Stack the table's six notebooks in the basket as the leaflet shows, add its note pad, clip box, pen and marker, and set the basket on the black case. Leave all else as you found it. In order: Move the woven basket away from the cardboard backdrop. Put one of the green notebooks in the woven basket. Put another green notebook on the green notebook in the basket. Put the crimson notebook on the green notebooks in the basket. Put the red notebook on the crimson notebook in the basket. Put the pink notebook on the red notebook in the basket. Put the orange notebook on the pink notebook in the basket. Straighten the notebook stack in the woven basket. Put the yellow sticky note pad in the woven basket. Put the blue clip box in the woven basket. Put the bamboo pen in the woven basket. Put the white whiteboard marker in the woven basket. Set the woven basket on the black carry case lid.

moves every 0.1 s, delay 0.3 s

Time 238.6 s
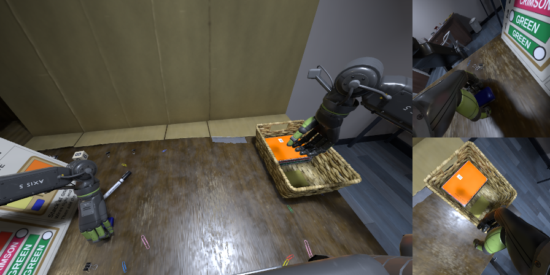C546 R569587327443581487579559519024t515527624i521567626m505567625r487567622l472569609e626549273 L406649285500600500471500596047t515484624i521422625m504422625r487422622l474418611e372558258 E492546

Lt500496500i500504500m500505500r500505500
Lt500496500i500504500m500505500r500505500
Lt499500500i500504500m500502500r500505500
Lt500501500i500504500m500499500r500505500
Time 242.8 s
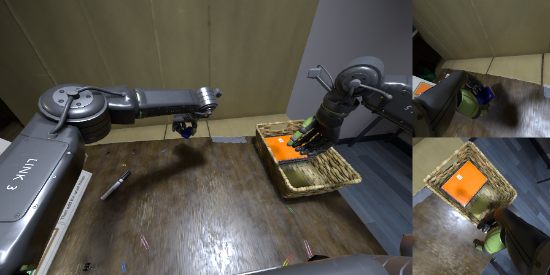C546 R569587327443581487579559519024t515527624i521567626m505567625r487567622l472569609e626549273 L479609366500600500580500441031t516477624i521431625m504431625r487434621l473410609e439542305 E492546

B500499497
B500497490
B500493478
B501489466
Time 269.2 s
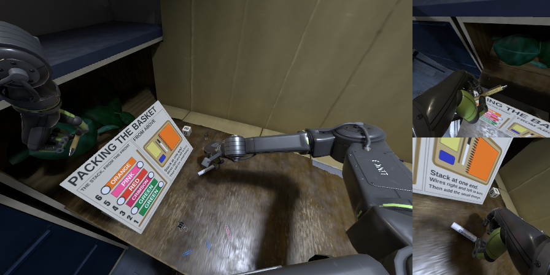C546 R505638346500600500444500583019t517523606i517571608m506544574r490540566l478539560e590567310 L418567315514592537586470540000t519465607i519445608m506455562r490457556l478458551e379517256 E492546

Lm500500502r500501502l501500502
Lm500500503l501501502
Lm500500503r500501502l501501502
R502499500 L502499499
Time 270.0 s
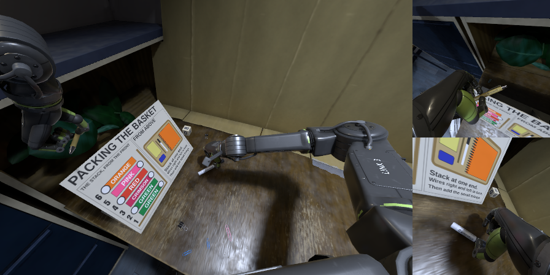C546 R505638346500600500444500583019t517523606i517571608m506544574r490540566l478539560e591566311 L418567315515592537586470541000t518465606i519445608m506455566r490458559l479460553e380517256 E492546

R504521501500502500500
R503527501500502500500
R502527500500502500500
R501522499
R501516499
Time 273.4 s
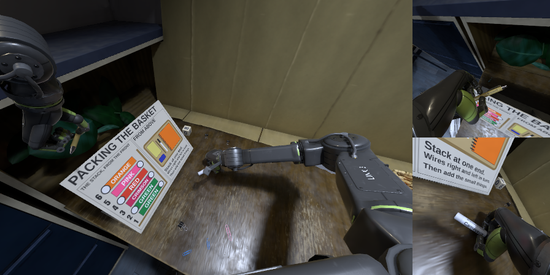C546 R506653347500600500447500585003t518533606i519559607m506544564r491541557l479541552e589575310 L418567315515592537586470541000t518465606i519445608m506455566r490458559l479460553e380517256 E492546

R516448496496507498500r500502499 L554515509505471509500l500500501e564477553
R528448493493513497500 L555516512506466509500t501496499e571489555
R539453489490519495500 L551518513505463508500t501495498i501504498m500500499r500499499l500499499e569501548
R545457486487522495500 L544522510502462502500i501505498m500500498r500499498
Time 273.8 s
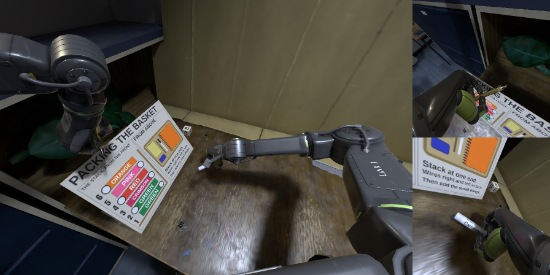C546 R511634346502600496454505589004t518533606i519559608m506545563r490543556l478542551e593566310 L437574319488590543570477567000t518465606i519445608m506455566r490458559l479460553e400506273 E492546

R547458485486523496500 L536525505500461497500t501494497l500499498e533526531
R549459485485523497500 L529522503499461494500i501506497m500500498r500499498
R549461486485524498500 L524517503499461493500t501493497
R551461487485524499500 L521513504499460493500l500500499
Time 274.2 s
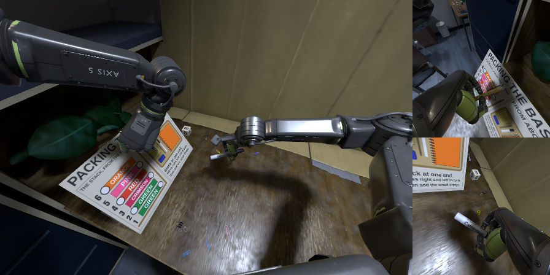C546 R527618340503598480481521596003t518533606i519559608m506545563r490543556l478542551e603554303 L453582322465588533530478593000t519465606i519445608m506455564r490457557l478459552e423511290 E492546

R552462487485524500500 L519511504500460494500
R551462487485523502500 L518509504501461495500
R549463487485523503500 L516508503501461496500
R543467487487521504500 L513507502501465496500e484514502
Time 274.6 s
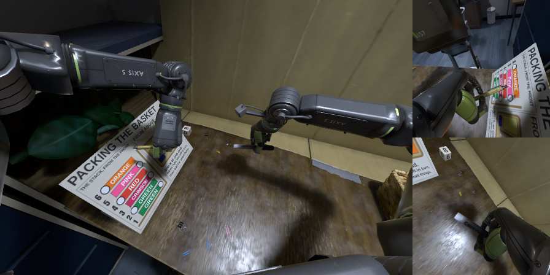C546 R552600333491590458517543588003t518533606i519559608m506545563r490543556l478542551e615548291 L464589323460592506465479591000t519465606i520445608m506455563r490457556l478458551e426519296 E492546

R535472488489517504500 L510505502502471497500e481516501
R520482492494510502500 L505502501501483498500
R507493497 L501500500t500496498i500504498
Lt500497498i500503498m500500501r500501501l501500501
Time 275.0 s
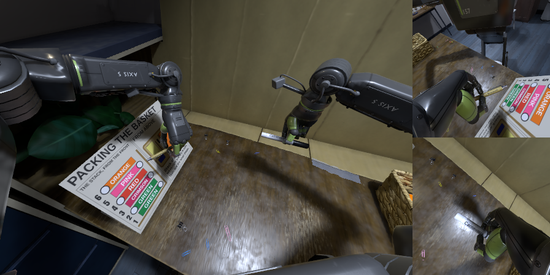C546 R568587328473581448537559572003t518533606i519559608m506545562r490543556l478542551e622546280 L470593324465593490426480565000t519465607i520445608m506455563r490457556l478458551e421525297 E492546

L499499499501500499500m500500502r500501502l501501502
hold
Lm500500502r500501502l500501502
hold
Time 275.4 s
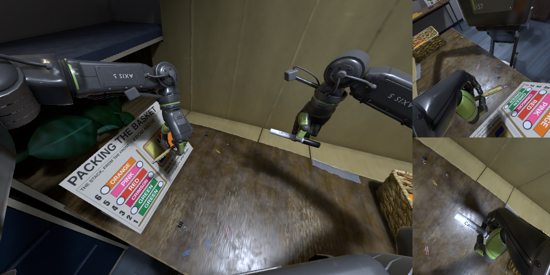C546 R569587328472581448538559571003t518533606i519559608m506545563r490543556l478542551e623546279 L470593324466594489425480563000t518465606i519445608m506455564r490458558l479459552e419526297 E492546

hold
L498500499
R498498498 L497500498
L497499498
Rt499503499i501493497
L499499499
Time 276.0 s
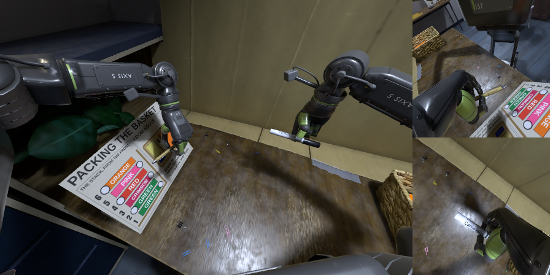C546 R569587328472581448538559571003t518533606i519559608m506545563r490543556l478542551e623546279 L470593324466594489425480563000t518465606i519445608m506456566r490458559l478460554e419526297 E492546

R499499499
B500500499
B501497495
B502494488
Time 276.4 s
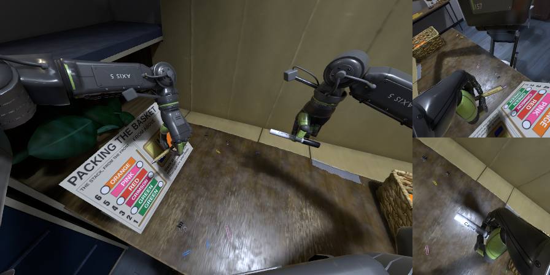C546 R568586328472581448538559571003t518533606i519559608m506545563r490543556l478542551e623546279 L469593324466594489425480563000t518465606i519445608m506456566r490458559l478460554e419526297 E492546

B503490479
B504486471
B505481464
B506478456
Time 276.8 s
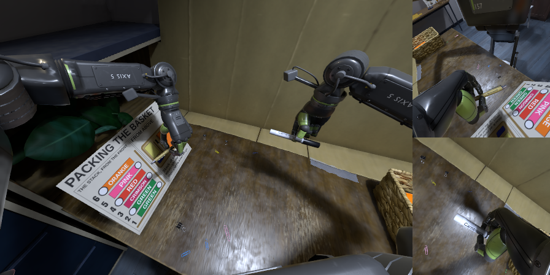C546 R569586328472581448538559571003t517533606i519558608m506545563r490543556l478542551e625546278 L470593324467594489425481563000t518465606i519445608m506456566r490458559l478460554e421526298 E492546

B507475449
B507472443
B508468438
B509466433
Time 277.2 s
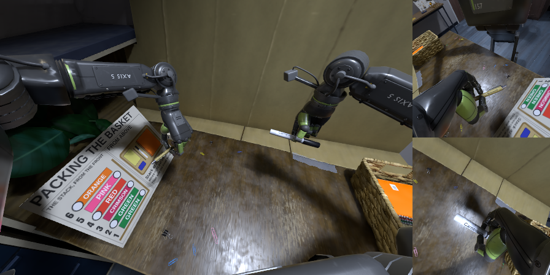C546 R568587328472581448538559571003t517533606i519558608m506545563r490543556l478542551e623546279 L470593324467594489425481563000t518465606i519445608m506456566r490458559l478460554e419526297 E492546

B509464428
B509462423
B509460420
B510459419
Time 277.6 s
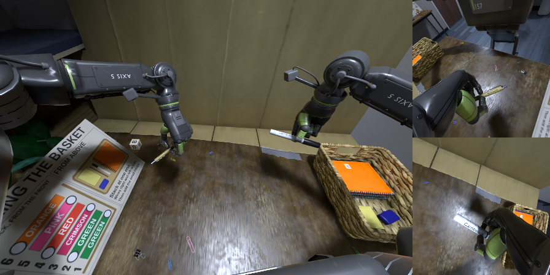C546 R568587328472581448538559571003t517533606i519558608m506545563r490543556l478542551e626546276 L470593324467594489425481563000t518465606i519445608m506456566r490458559l478460554e423526300 E492546

B510458417
B510458415
B509458416
B510458417
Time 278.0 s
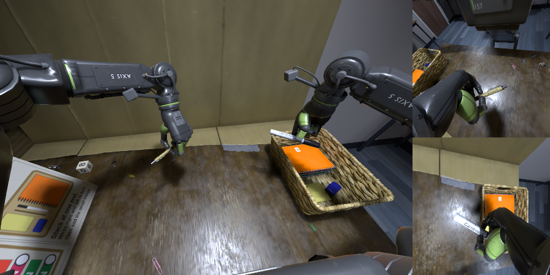C546 R568587328472581448538559571003t517533606i519558608m506545563r490543556l478542551e623546278 L470593324466594489425480563000t518465606i519445608m506456566r490458559l478460554e419526296 E492546

B510458418
B509460420
B509462423
B509464427
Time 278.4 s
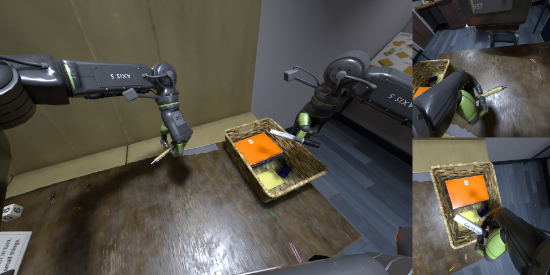C546 R568586328472581448538559571003t517533606i519558608m506545563r490543556l478542551e623546278 L470593324466594489425480563000t518465606i519445608m506456566r490458559l478460554e419526296 E492546

B509466432
B508468437
B507471442
B506475449
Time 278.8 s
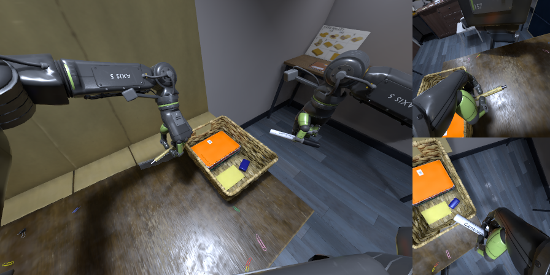C546 R568587328472581448538559571003t517533606i519558608m506545563r490543556l478542551e622546278 L469593324466594489425480563000t518465606i519445608m506456566r490458559l478460554e418526296 E492546

B506478456
B506481463
B504485470
B503489478
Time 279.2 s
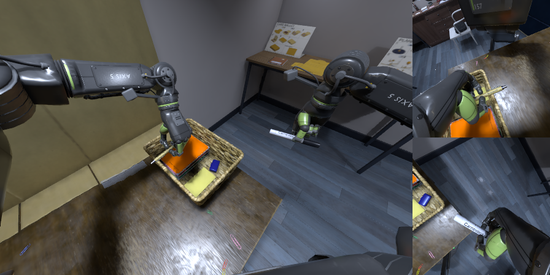C546 R568587328472581448538559571003t517533606i519558608m506545563r490543556l478542551e622546279 L469593324466594489425480563000t518465606i519445608m506456566r490458559l478460554e418526296 E492546

B502493486
B501497494
hold
hold
